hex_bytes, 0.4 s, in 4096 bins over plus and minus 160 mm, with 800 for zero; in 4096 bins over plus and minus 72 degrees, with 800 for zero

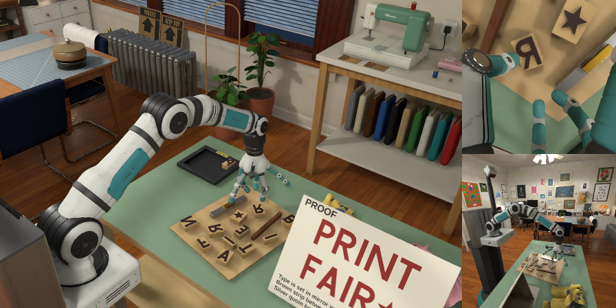R 97 970 1214, 4 99 -13, -45 13 89, 53, tips 0 -52 147, 111 -36 129, 15 21 147, -16 21 147, -111 -36 129. Base. Camera 1044, 1 56 83, 100 -1 0

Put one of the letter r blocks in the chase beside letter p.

7FC6C488081D818956A91800800800800800800800800800800800800800800800800800800
